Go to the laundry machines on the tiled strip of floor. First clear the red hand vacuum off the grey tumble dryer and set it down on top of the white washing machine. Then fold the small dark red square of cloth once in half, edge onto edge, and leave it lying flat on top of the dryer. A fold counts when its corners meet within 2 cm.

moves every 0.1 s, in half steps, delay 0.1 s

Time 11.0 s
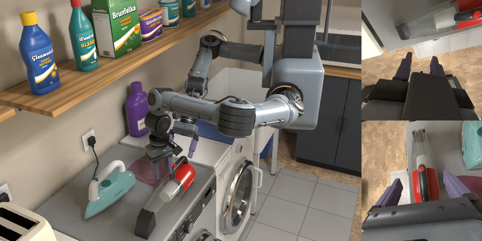C529 R486717563469573439411500546094e526642673 L474705516500600500582500558045e533627474

R480536464
R478542457500504500500
R481544460
R485540470
R487534477
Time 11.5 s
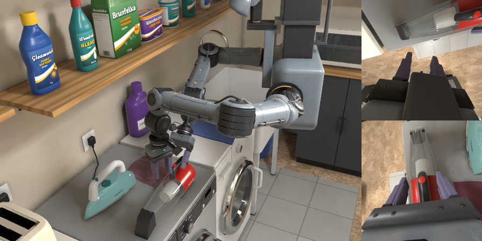C529 R481728553468573440412500548056e524650661 L474705516500600500582500558045e533627474

R491530482
R493520489
R497510495
hold
hold
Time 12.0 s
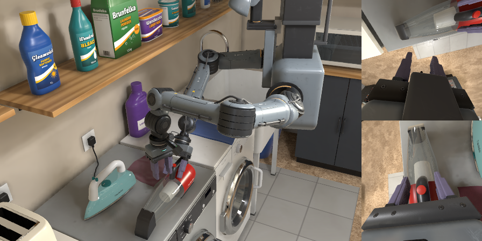C529 R479733550468573440412500548056e524654658 L474705516500600500582500558045e533627474

hold
R500500500499500502460
R500500500497500501460
R500500500497500501460
hold
R500502500500500500460
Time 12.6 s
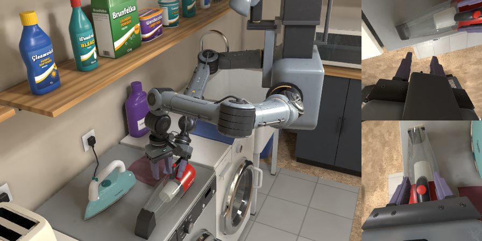C529 R479733550467573440412500548039e524654658 L474705516500600500582500558045e533627474

R500502500500500500468
hold
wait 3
R503478503
R507456511500504500500
R516446537498512499500
